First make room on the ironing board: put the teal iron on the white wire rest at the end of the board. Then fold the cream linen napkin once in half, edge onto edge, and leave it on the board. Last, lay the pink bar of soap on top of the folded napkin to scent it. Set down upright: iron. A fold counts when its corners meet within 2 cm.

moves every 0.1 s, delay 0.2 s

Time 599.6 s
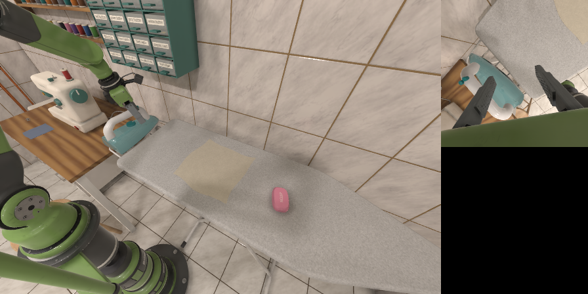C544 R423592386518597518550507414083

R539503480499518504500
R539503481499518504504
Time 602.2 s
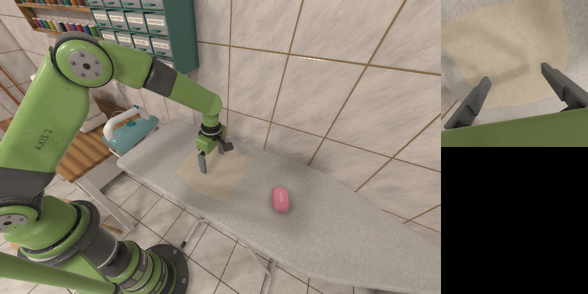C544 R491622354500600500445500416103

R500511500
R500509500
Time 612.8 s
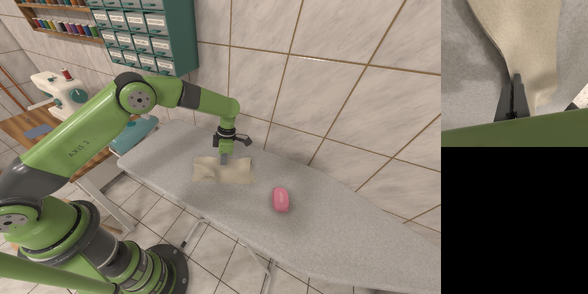C544 R501629355493599485502485401002

hold
R501501501500499499500
R504502502501496498500
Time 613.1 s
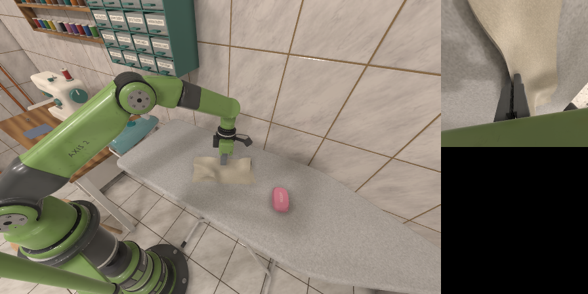C544 R501629355492599485503485401002

R504502502502493496500
R503502502504491495500
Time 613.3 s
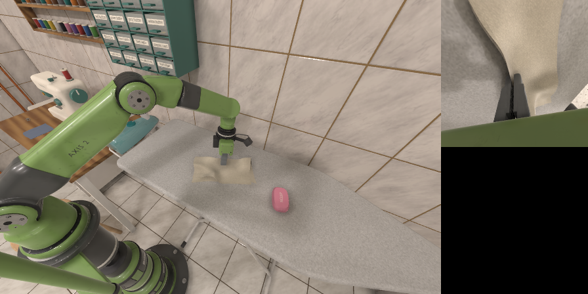C544 R502629355494599486505486401002

R501503502505489494500
R501503501507487494500
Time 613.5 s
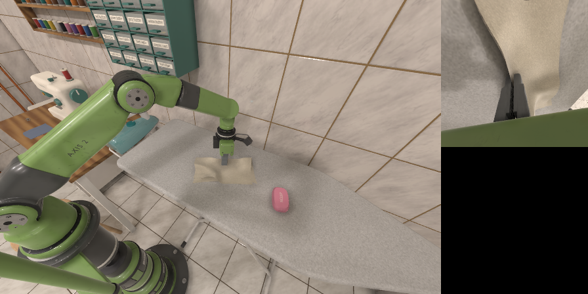C544 R502630355498599488511488401002

R500502501508486495500
R501501499508487497500
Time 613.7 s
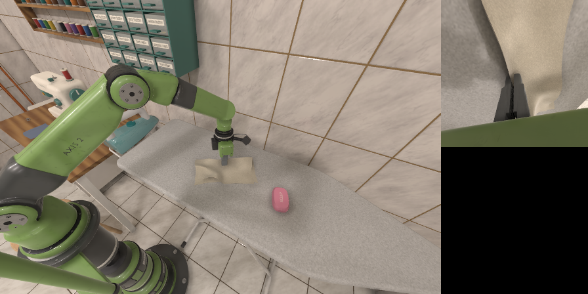C544 R502630356504600492519492402002

R502500496506488502500
R503498492504488507500
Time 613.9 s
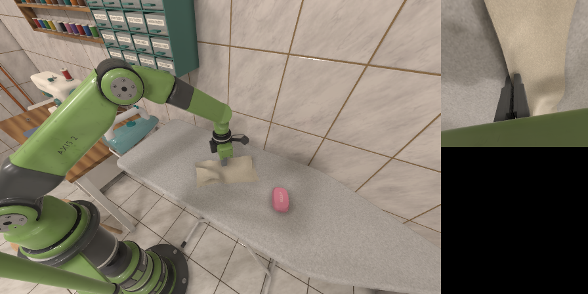C544 R503631356507600499529497404002

R505496489502488510500
R505495488501488512500
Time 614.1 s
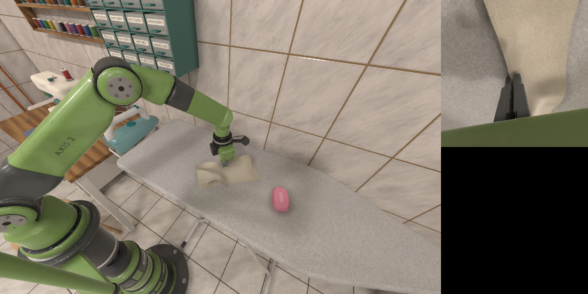C544 R503630354502600502537501407002

R503497491501492509500
hold
